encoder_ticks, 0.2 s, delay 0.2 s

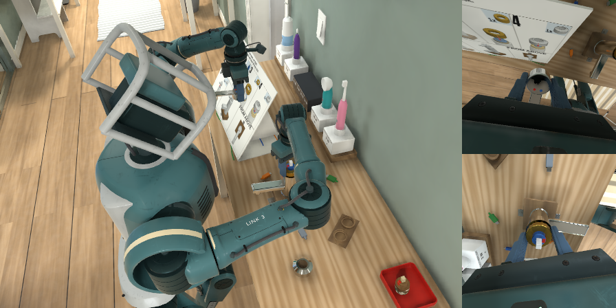R joints 92 -10 -92 76 -87 87 -28, 394 143 141, 0 1 -100, -92 -40 0, 48. L joints -20 87 48 126 106 -115 41, 288 389 263, -1 0 -100, 6 -100 0, 44. Torso joints 432. Base. Camera 163 -657 1062, 5 70 -71, 98 -16 -9
3100,1935,998,2911,1058,3043,1730,48,1823,3044,2597,3481,3251,745,2517,44,432,0,0,2048

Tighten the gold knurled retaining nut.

3101,1934,996,2911,1059,3042,1801,38,1823,3044,2597,3481,3252,745,2517,34,432,0,0,2048
